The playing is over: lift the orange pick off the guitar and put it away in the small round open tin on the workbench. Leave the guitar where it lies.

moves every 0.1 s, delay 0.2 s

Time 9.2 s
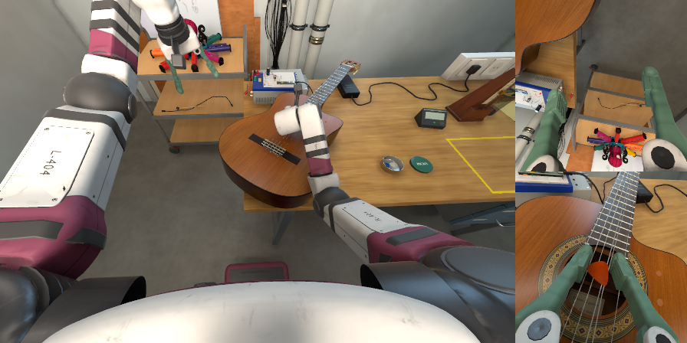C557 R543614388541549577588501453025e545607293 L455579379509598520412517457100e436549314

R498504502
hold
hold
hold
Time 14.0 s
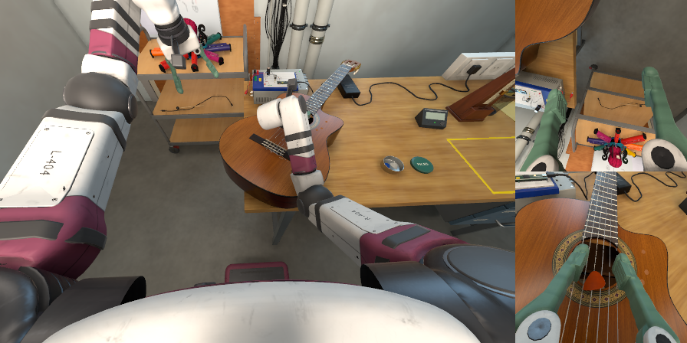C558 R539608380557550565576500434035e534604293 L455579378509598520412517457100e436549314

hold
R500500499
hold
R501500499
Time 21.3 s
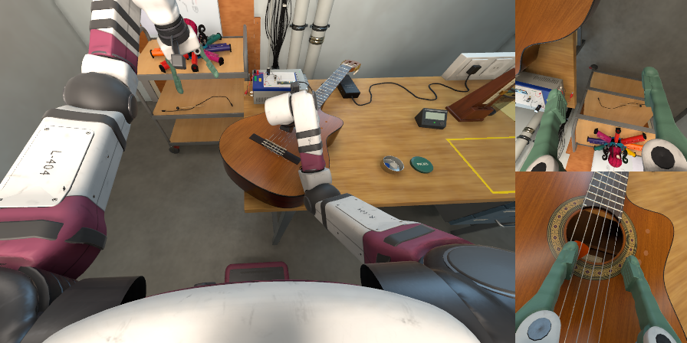C557 R538613374545568558582494443060e539605295 L455579379509598520412517457100e436549314

hold
hold
hold
hold
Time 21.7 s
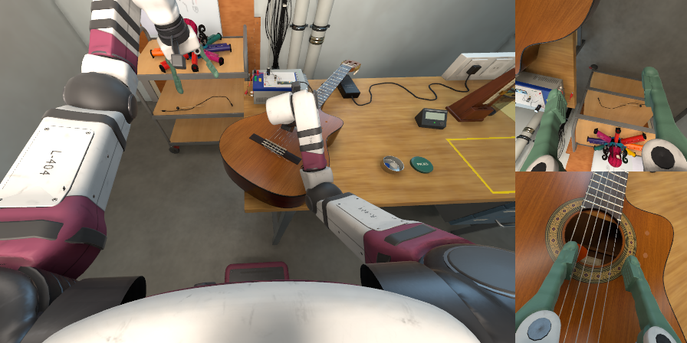C557 R539613375545568558582494443060e540604295 L455579379509598520412517457100e436549314

L502502501500499498500
L505504502500498497500
L507506504500496496500
L509507504500495495500
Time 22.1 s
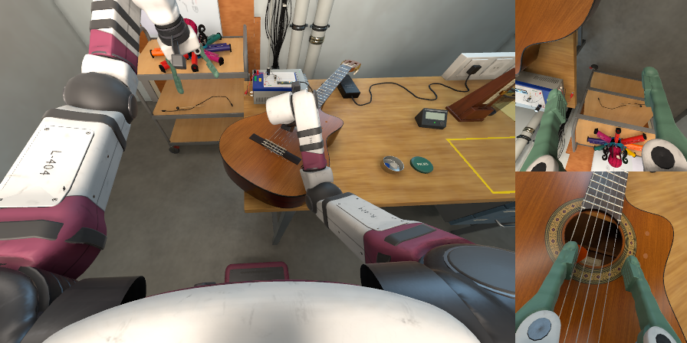C557 R539613375545568558582494443060e540604295 L455579379510597520412518456100e436549314

L511508504500494493500
L512508504500493492500
L513509504500493491500
L514509504500492490500
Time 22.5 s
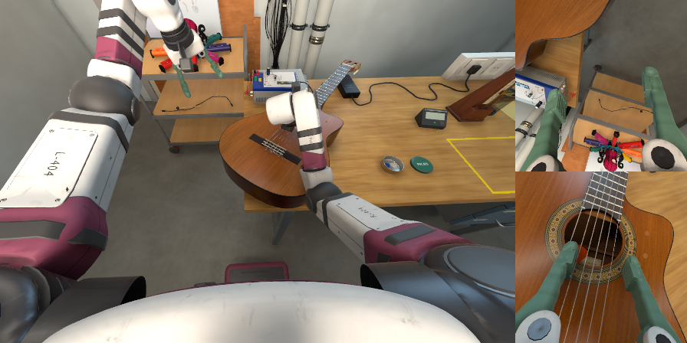C557 R539613375545568558582494443060e540604295 L459582380516596521417525450100e437551314

L515509505499491489500
L516508505499491489500
L515508504499491489500
L514508504498490489500
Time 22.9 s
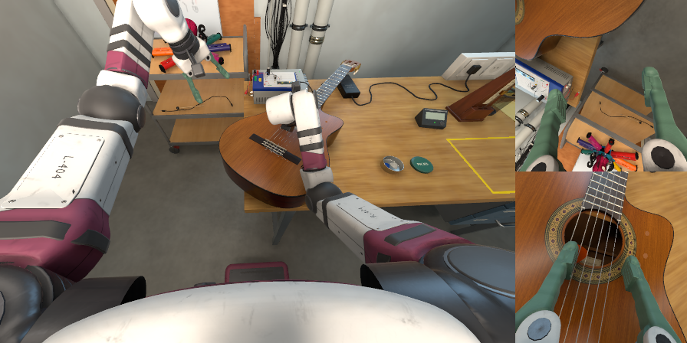C557 R539613375545568558582494443060e540604295 L465586382527593523429536440100e437554314

L514507504497490489500
L515507504497490489500
L514507504497490488500
L512506504497490488500
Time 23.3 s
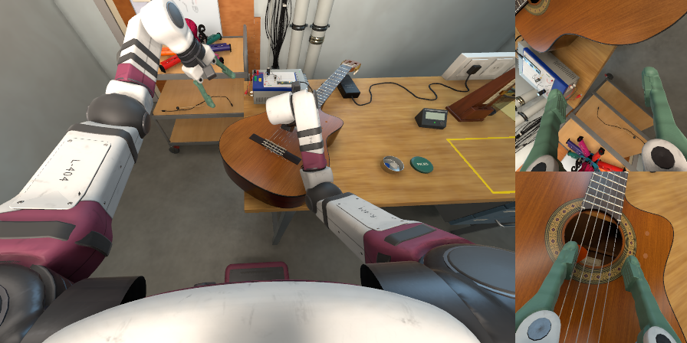C557 R539613375545568558582494443060e540604295 L472589383539589525445544429100e438558314

L511505504496489488500
L512505504496489488500
L512505504495490488500
L511505504495490488500
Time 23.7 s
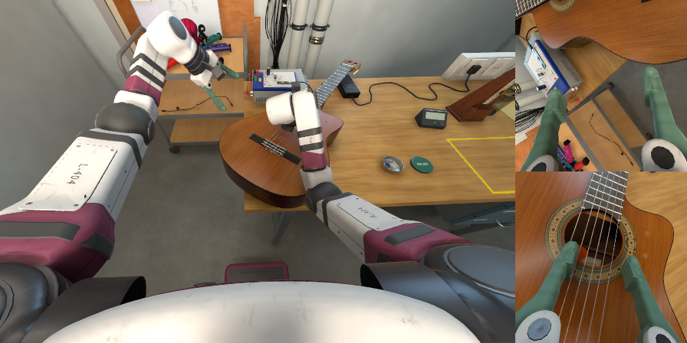C557 R539613375545568558582494443060e540604295 L477592385550582527466548419100e438562313

L510505505495489488500
L510504505494489488500
L509504504494489488500
L508504504494489488500
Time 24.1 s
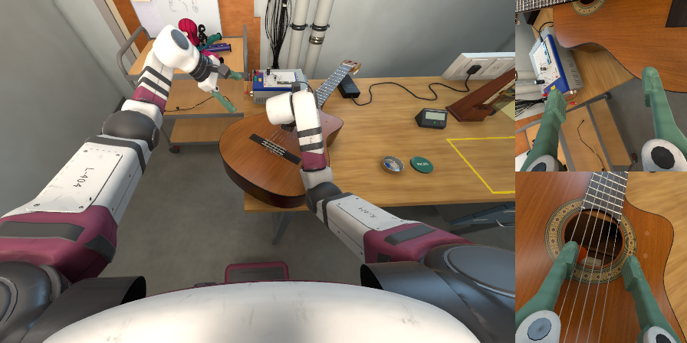C557 R539613375545568558582494443060e540604295 L483594387561573530491544411100e439566313

L508504505493489488500
L508504506493489488500
L507504506493489487500
L505504505492489487500
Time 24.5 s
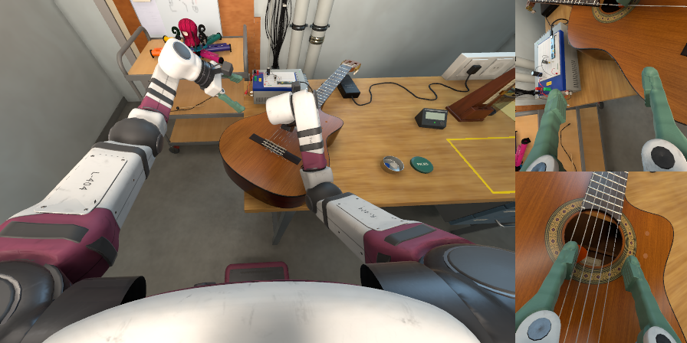C557 R539613375545568558582494443060e540604295 L486595388568565534514534407100e440570312

L505504505492489488500
L505503505492489488500
L504503505492490488500
L502504505493491490500
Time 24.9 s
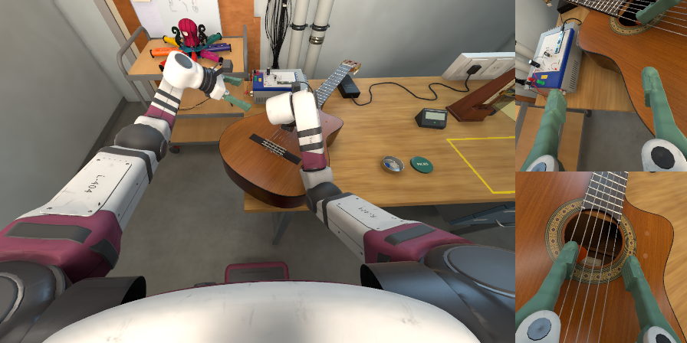C557 R539613375545568558582494443060e540604295 L489597390573557538532520408100e440573311

L501504505494492491500
L500503504495493492500
L500502503496495494500
L500502502496496495500
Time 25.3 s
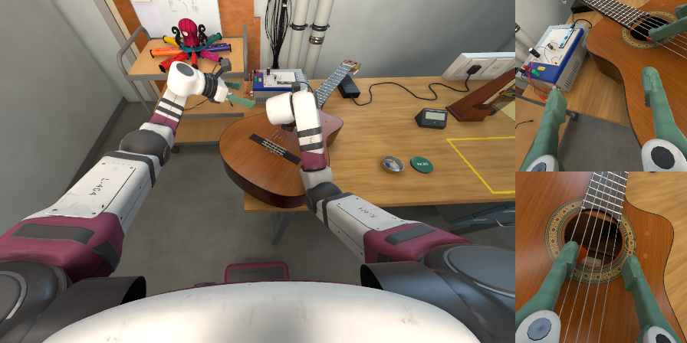C557 R539613375545568558582494443060e540604295 L490598392576550542547503412100e441575310

hold
hold
hold
hold
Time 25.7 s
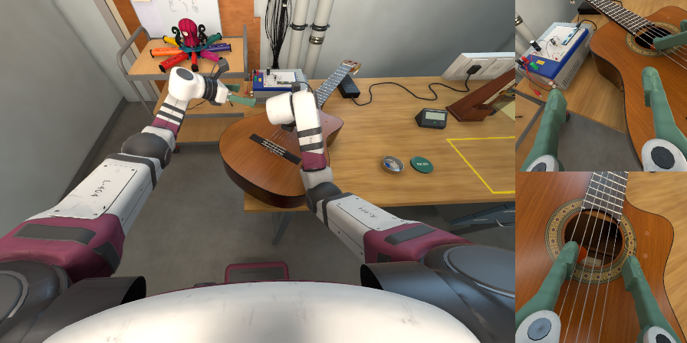C557 R539613375545568558582494443060e540604295 L490599393577547544552495415100e441577310

R500503501
hold
R500500501500500500500
R500502501499500500500
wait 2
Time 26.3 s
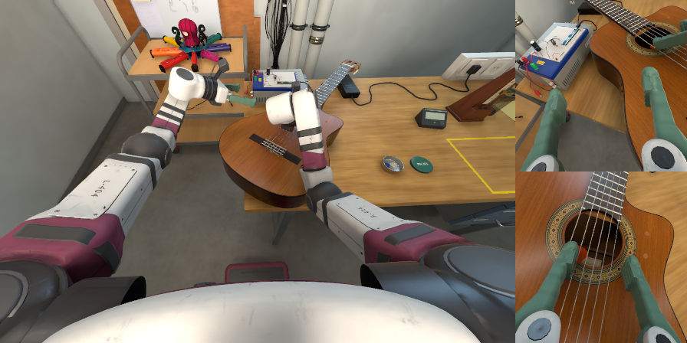C558 R539613375545568558582495443060e540604295 L490599393577547544552495415100e441577310

hold
R500502500
hold
R500503500499498498500
R501502500499496497500
R501502501499494497500
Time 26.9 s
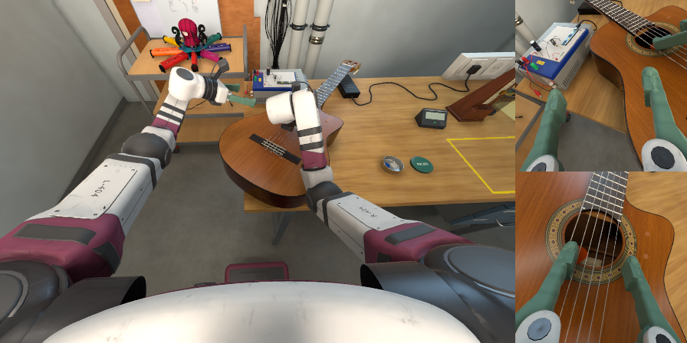C558 R539613375545568558582494443060e540604295 L490599393577547544552495415100e441577310

R501502502499493496500
R501502502499492495500
R501502502499491494500
R501502502499490494500
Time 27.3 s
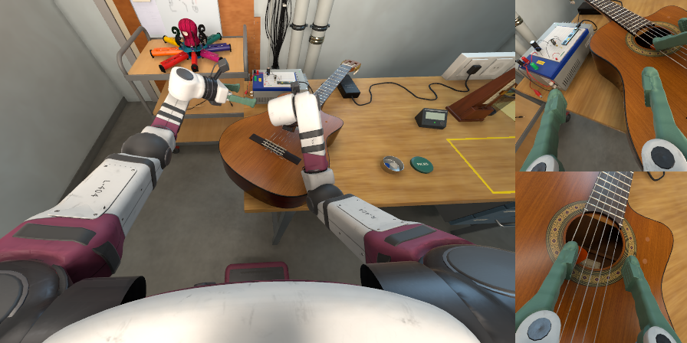C558 R539612375543566561586491449060e541605294 L490599393577547544552495415100e441577310

R501501502499490495500
R501501502499490495500
R501501503499490494500
R501501503499491494500
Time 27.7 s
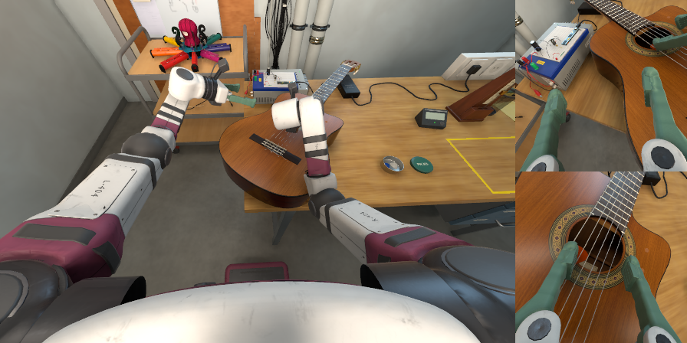C557 R539612377538563568592484463060e544608292 L490599393577546544552495415100e441577310

R501501503499491494500
R501501504500491494500
R501501504500491494500
R501502503499492495500
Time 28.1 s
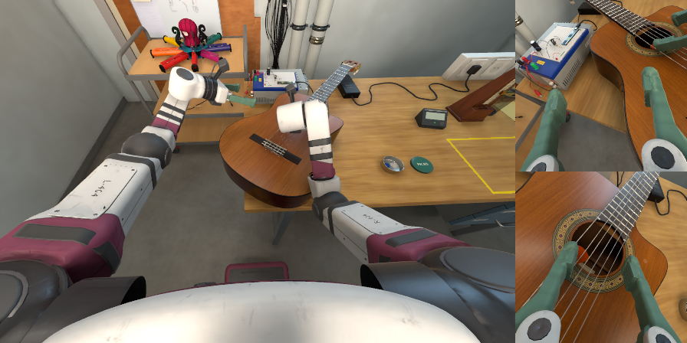C557 R539611377534561572594477475060e545609291 L490599393577546544552495415100e441577310

R501502502499494496500
hold
hold
R501503501499499499500
